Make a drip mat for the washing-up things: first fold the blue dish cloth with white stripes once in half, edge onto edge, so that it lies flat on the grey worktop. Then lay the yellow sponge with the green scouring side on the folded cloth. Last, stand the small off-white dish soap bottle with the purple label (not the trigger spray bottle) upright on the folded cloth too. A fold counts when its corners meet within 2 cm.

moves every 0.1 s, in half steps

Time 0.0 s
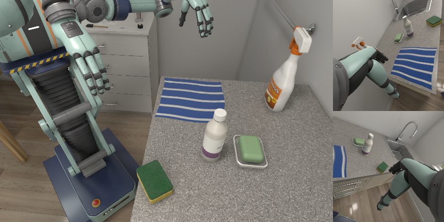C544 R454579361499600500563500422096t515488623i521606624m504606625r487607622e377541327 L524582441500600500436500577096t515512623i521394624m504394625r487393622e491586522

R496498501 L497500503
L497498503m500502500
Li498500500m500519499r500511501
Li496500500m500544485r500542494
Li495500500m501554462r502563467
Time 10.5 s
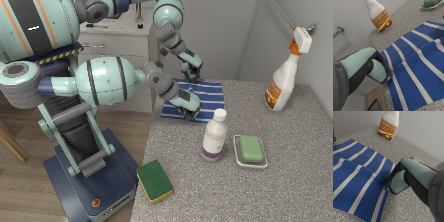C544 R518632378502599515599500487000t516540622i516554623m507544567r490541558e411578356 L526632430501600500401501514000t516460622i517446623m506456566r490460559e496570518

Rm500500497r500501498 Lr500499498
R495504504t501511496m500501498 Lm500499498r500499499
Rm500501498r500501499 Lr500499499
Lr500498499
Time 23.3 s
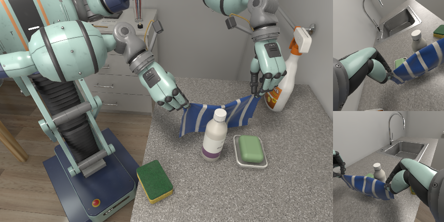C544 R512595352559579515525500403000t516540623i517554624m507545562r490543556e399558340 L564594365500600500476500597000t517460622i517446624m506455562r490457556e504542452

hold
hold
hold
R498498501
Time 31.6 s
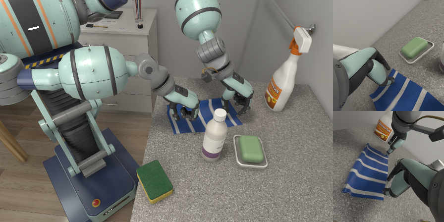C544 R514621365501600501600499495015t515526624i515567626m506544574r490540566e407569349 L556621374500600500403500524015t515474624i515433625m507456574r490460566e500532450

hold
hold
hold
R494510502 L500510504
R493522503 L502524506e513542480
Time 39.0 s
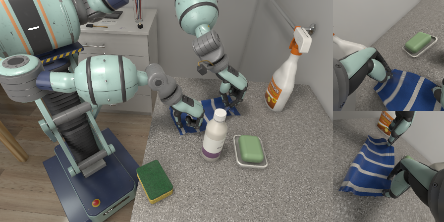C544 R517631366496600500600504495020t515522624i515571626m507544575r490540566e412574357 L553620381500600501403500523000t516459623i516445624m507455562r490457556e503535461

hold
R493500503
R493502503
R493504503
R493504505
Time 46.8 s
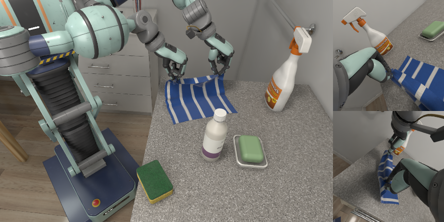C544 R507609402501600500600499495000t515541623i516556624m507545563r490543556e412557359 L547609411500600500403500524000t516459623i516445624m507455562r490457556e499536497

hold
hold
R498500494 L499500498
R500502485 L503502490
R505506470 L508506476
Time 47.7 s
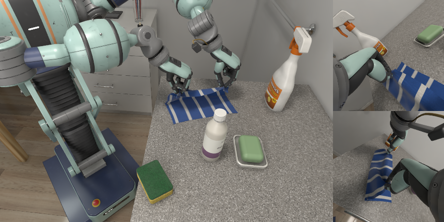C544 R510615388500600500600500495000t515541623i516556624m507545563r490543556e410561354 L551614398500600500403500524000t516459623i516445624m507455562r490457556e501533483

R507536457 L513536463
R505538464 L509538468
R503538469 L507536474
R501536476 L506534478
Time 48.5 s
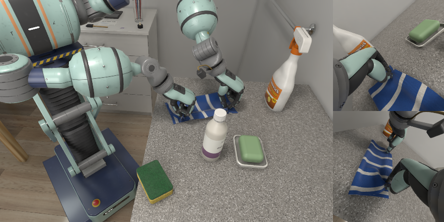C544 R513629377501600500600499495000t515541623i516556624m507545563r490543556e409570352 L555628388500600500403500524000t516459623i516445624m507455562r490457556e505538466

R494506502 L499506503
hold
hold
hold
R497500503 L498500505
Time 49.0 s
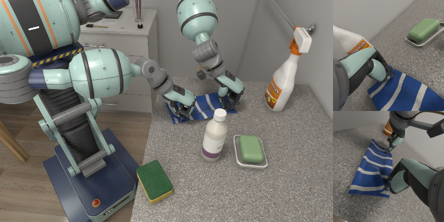C544 R513630377501600500600499495000t515541623i516556624m507545563r490543556e409571352 L555629388500600499403500524000t516459623i516445624m507455562r490457556e505539466

R497502503 L498502505
R495504504e504524509 L500504504
R494502502t501512496e503528507 L500504504i502512496
Rt501507498i501492497m500500502r500499502 Lt500493497i501508497m500500502r500501502
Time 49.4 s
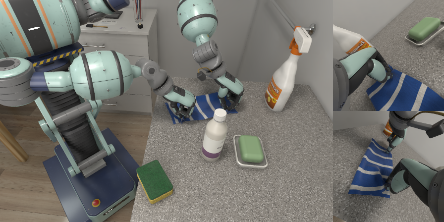C544 R513631377501600500600499495000t515541623i516556624m507545563r490543556e409573352 L555631388500600499403500524000t516460623i516446624m507455563r490457556e505540466

R494500502t500498500i500499500m500499503r500498506 Lt500502500i500499500m499501507r500503506
Rt500492501i499505501m500499509r500497507 L497496503t499507501i499494501m499500507r500502506
Rt500491502i499506502r500499506 Lt499508502i499492502m500501508r500501506
Ri499505501r500500505 Li499494501r500500505
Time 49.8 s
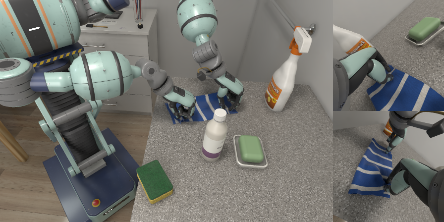C544 R513631377501600500600499495004t515534624i515561626m507544572r490540564e409573352 L555630388500600499403500524004t515467624i516439625m506456572r490459563e505540466

Rt500496501i500502500m500500502 Lt500503500m500501504
R494498502t500496500i500503500m500500502 L499498503t500503500i499497500
R493498503t500499500i500501500 L501498504t501501500i500499500
R491498504t500497500i500503500 L503496503t501504500i500496500
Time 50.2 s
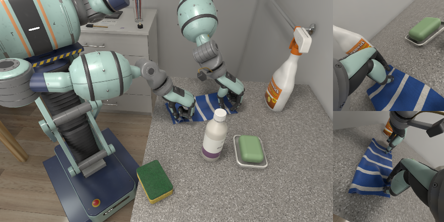C544 R512631377501600500600499495008t515530625i516563626m507544574r490540566e409573352 L555630388500600500403500524007t515469625i515437625m506457574r490459566e505540466

R488496503t500499500i500501500 L503496503t500502500i500499500
R488496503t500496500i500504500 L503498501t500505500i500496500
R490498502t500499500i499501500 L503498501t500502500i500498500
R491498504t500496500i499504500 L505498502t500504500i500495500
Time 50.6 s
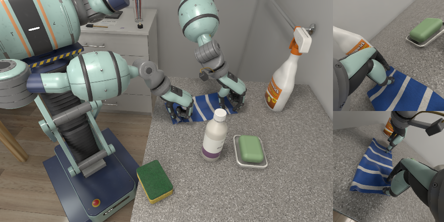C544 R511631377501600500600499495012t515528625i515566625m507544574r490540566e408573350 L557630388500600499403500524013t515473624i516433625m506457574r490459566e505540465

R489496504t500495500i500505500 L505498502t500503500
Rt500496500 L503496501t500503500
R493496503 L501494502
R493490503 L499488503
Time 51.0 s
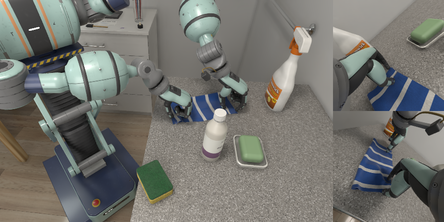C544 R510630377501600500600499495019t515524625i515570625m507544574r490540566e407572349 L558630388500600500403500524018t515476624i516430625m506457574r490459566e505540465

R493478503 L500478504
R493460503 L500462504
R494446502 L497446503
R495440504 L495438504
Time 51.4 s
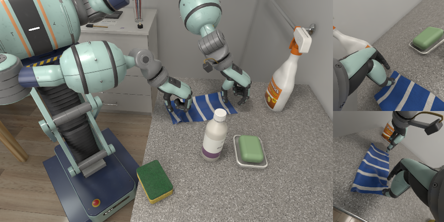C544 R509621377501600500600499495019t515524625i515571625m507544574r490540566e407568348 L558620387500600499403500524018t515477624i516430625m506457574r490459566e504537467

R495442504 L495442504
R497458503 L498458505
R497476503 L500474504
R497488503
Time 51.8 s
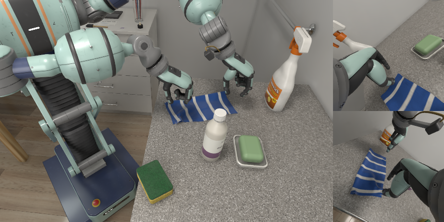C544 R509613377501600500600499495019t515524625i515571625m507544574r490540566e407563349 L558613388500600499403500524018t515477624i516430625m506457574r490459566e503534469

hold
L497498503
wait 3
Rt500499500i500502500m499500501
Rt500491502i501510502m499501510
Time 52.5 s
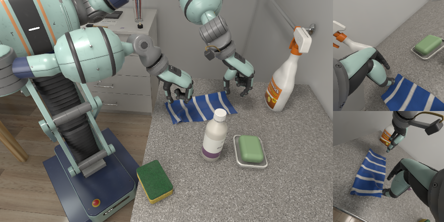C544 R509613377501600500600499495019t515523624i515571625m506544574r490540566e407563349 L558613388500600499403500524018t515477624i516430625m506457574r490459566e502534469

Rt500479501i501522501m498512533
Rt500471499i504525500m498541547
Rt500474497i506520498m500553537
Ri507513497m502546515
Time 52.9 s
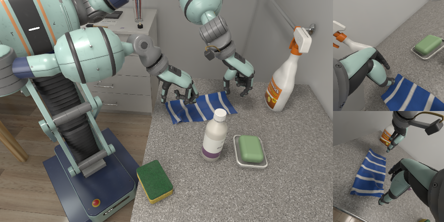C544 R509613377501600500600499495070t515498625i518597627m504570619r490540566e407563349 L558613388500600499403500524018t515477624i516430625m506457574r490459566e502534469

Rm502526501
hold
hold
R493498494501504497500 L497492503498502501500
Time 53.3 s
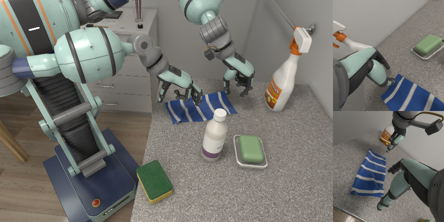C544 R509613377501600500600499495096t515488623i524601626m506606625r490540566e407563349 L558613388500600499403500524018t515477624i516430625m506457574r490459566e502534469

R490498485505510496500 L497484503494506502500
R484498470509516494500 L495472504487512505500
R480498454512522493500 L496460506480518508500
R475498443516528492500 L496454506476522510500
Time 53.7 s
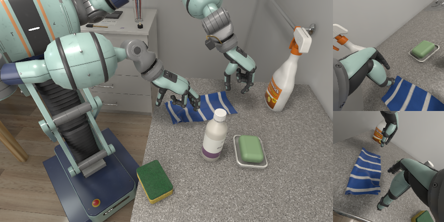C544 R507613370505600506599496483096t515488623i524601626m506606625r490540566e402564342 L558607387496599490405499532018t515477624i516430625m506457574r490459566e503535477

R474498439517530489500 L495450504476522510500
R473498437517530489500 L495454504476522510500
R473498437517530489500 L495460504478520511500
R473498437517530489500 L495470504486514508500
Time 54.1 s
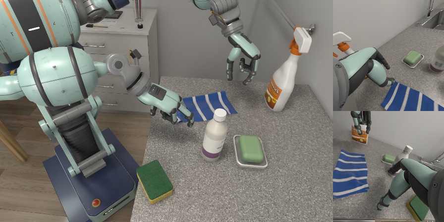C544 R503613358514598516593492463096t515488623i524601626m506606625r490540566e392566332 L557599387487596476411500546018t515477624i516430625m506457574r490459566e503541488

R473500437517530489500 L497480503491508504500
R473500437518530491500 L497490503
R472500440518530491500 L495496504
R474498439515532490500e469534482 L495498504500500500500
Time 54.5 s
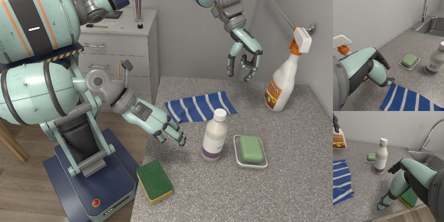C544 R498613342528593525579492439096t515488623i524601626m506606625r490540566e383570325 L557595386483594471414500551018t515477624i516430625m506457574r490459566e504542489

R474500439515532490500e473536485
R473500442517530489500e475524486
R473502442518530491500e474524489
R475500443516528492500e482520492
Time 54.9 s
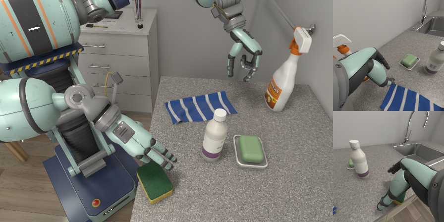C544 R493613328542586528561496421096t515488623i524601626m506606625r490540566e374575320 L557595387483594471414500551018t515477624i516430625m506457574r490459566e504542489

R478498451513524490500e483518494
R483500468510518494500
R489498483505510496500
R493498494502506499500
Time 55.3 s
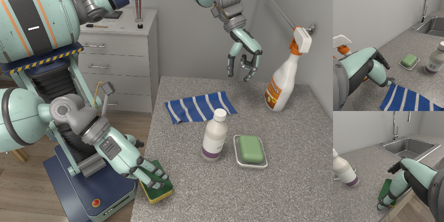C544 R490613320550582528549500413096t515488623i524601626m506606625r490540566e370577318 L557595387483594471414500551018t515477624i516430625m506457574r490459566e504542489

hold
hold
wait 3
L494498502
hold
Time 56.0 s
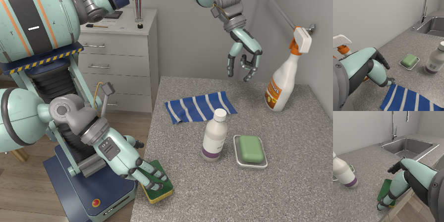C544 R490613319550582528548500412096t515488623i524601626m506606625r490540566e370577318 L557595387483594471414500551018t515477624i516430625m506457574r490459566e504542489

hold
hold
R499510498
R502522495
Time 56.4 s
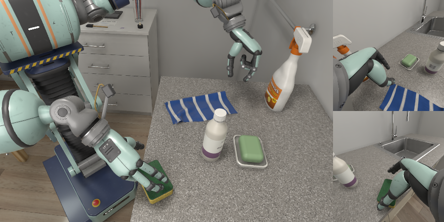C544 R490615319550582528548500413096t515488623i524601626m506606625r490540566e370577318 L556595386483594471414500551018t515477624i516430625m506457574r490459566e504542489

R503540492
R503550492499502498500
R500552496
R498544501
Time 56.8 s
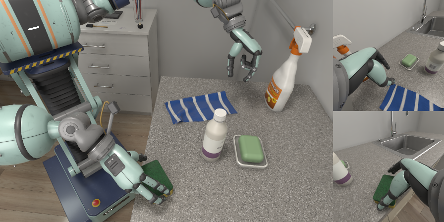C544 R491625317551582527548500412096t515488623i524601626m506606625r490540566e371583319 L556595386483594471414500551018t515477624i516430625m506457574r490459566e504542489

R497532503
R497518503
R497508503
Ri500505498
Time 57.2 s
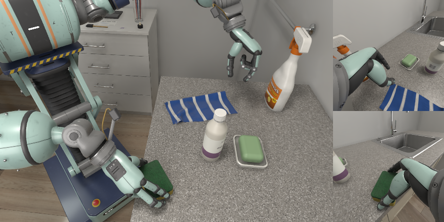C544 R491629317551582527548499412096t515488623i524601626m506606625r490540566e370585320 L556595386483594471414500551018t515477624i516430625m506457574r490459566e504542489

Ri500506498
Rt500506501i500502499m500498500
Rt500510501i500496500m500494500
Rt500511501i500492500m500491500
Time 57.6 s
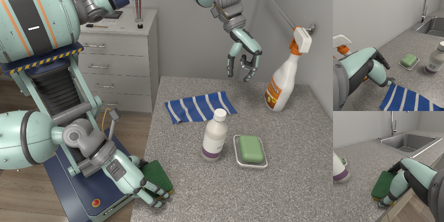C544 R491629317551582527548500412091t515495624i524599626m506602625r490540566e370585320 L556595386483594471414500551018t515477624i516430625m506457574r490459566e504542489

Ri500492499m500490500
Rt500507500i500493499m500494500
Ri500498500m500494501
Rt500502500i500496500m500494500
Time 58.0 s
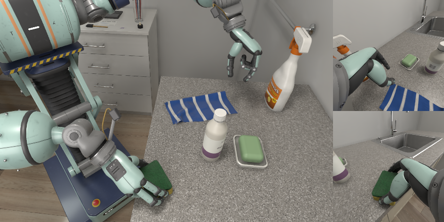C544 R491629317551582527548500412081t515499624i524595625m506596625r490540566e371585320 L556595386483594471414500551018t515477624i516430625m506457574r490459566e504542489

hold
Rt500508501i500497501m500499500r500500499
Rt500511501i500497501m500498500r500500497
Rt500511501
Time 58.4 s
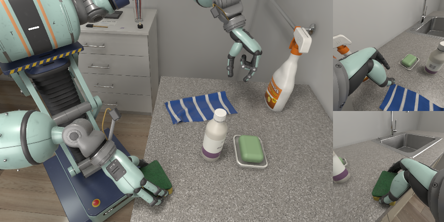C544 R491629317551582527548500412078t515501624i524594626m506595625r490541564e371585320 L556595386483594471414500551018t515477624i516430625m506457574r490459566e504542489

Rr500500497
Rr500500497
Rr500500497
hold
R497498503r500501498
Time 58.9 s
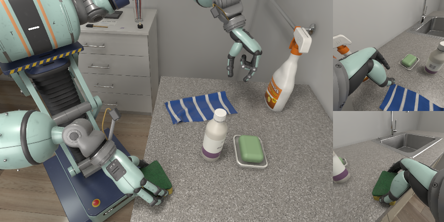C544 R491629317551582527548500412076t515503624i524593626m506594625r490541560e371585320 L556595386483594471414500551018t515477624i516430625m506457574r490459566e504542489

R497490503
R497476503
R498458505
R499444509
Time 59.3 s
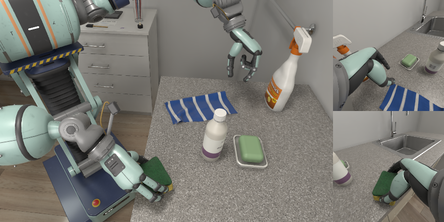C544 R491624317551582527548500412076t515503624i524593626m506594625r490542559e370583319 L556595386483594471414500551018t515477624i516430625m506457574r490459566e504542489

R504442522
R512450541501502502500
R521468565501506502500
R528486581500506500500
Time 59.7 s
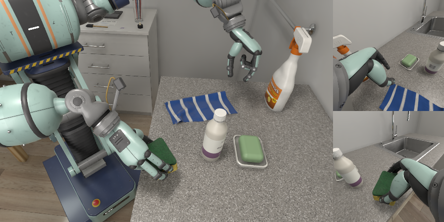C544 R495614327551582526545500411076t515503624i524593626m506594625r490542559e375577321 L556595386483594471414500551018t515477624i516430625m506457574r490459566e504542489

R532494593500506500500
R532498597500508500500
R533500599500508500500
R533500599500508500500
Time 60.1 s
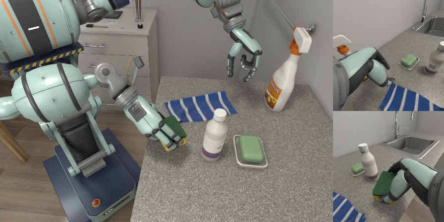C544 R503613348553582523540500408076t515503624i524593626m506594625r490542559e388577329 L556595386483594471414500551018t515477624i516430625m506457574r490459566e504542489

R532498597498508501500
R533498599500508500500e567486562
R534500598500508500500e565478567
R533500594500506500500e563492572
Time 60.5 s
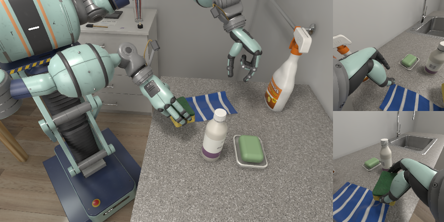C544 R511614369554582520534500406076t515503624i524593626m506594625r490542559e402574342 L556595386483594471414500551018t515477624i516430625m506457574r490459566e504542489

R530504591501506502500e552508572
R526508582500506500500e548514572 L497498503
R520522561500504500500
R511536539500504500500
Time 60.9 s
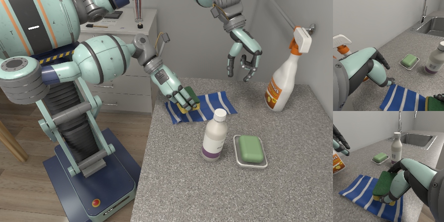C544 R516617385554582518531500405076t515503624i524593626m506594625r490542559e411575356 L557595386483594471414500551018t515477624i516430625m506457574r490459566e504541489

R503544518
R498544507
R496538501e500534506
R498526501e498534505
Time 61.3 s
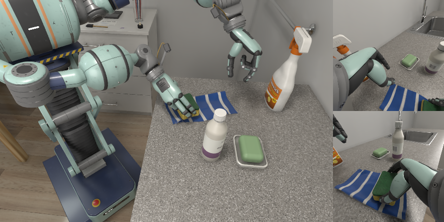C544 R517627386554582517530500405076t515503624i524593626m506594625r490542559e412580359 L556595386483594471414500551018t515477624i516430625m506457574r490459566e504542489

R496516501
R496506501
hold
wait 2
Lt500501500i500498500
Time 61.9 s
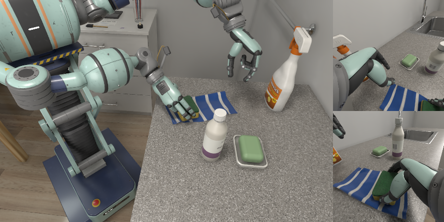C544 R517628386555582517530500405076t515503624i524593626m506594625r490542559e412583359 L556595386483594471414500551018t515477624i516430625m506457574r490459566e504542489

Lt500509501i501489502m499499511
Lt500521502i503479502m498485535
Lt500528500i505475500m498463546
Lt500525497i506480498m500443535
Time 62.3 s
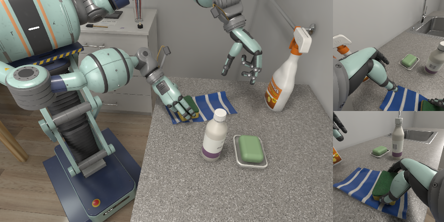C544 R517628386555582517530500405076t515503624i524593626m506594625r490542559e412583359 L556595386483594471414500551068t515502626i520405627m504432619r490459566e504542489

Li505485497m502458514
Lt500507498i503492498m502474501
Lm501489499
hold
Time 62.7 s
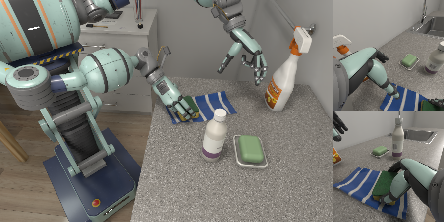C544 R517628386555582517530500405076t515503624i524593626m506594625r490542559e412583359 L556595386483594471414500551096t515512623i524394624m506395625r490459566e504542489

Rt500505500i499498500m500498500
R498500501t500499501i500502501m500502501r500500502
Rt500490500i500508500m500508500r500499505
Rt500488499i500509499m500509500r500499506
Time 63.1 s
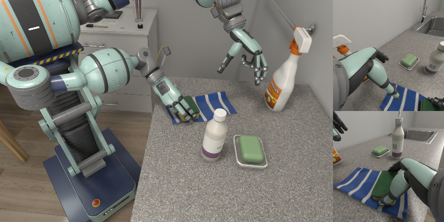C544 R517628386555582517530500405090t515495625i524600626m506600625r490541563e412583359 L556595386483594471414500551096t515512623i524394624m506394625r490459566e504542489

Rt500491498i500507498m500507499r500499505
Rt500494499m500504500
Rt500498500i500501500m500501500
hold
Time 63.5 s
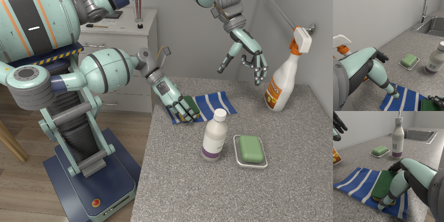C544 R517628386555582517530500405096t515488623i524605624m506605625r490540566e412583359 L557595386483594471414500551096t515512623i524394624m506394625r490459566e504542489

hold
Rt500501500
R497494503t500499500i500501500m500501500 L495496504t500498501i500503501m500503500
R497484503 L493494498t500494501i500506501m500507500
R496468501 L488488492t500491501i500509501m500510500
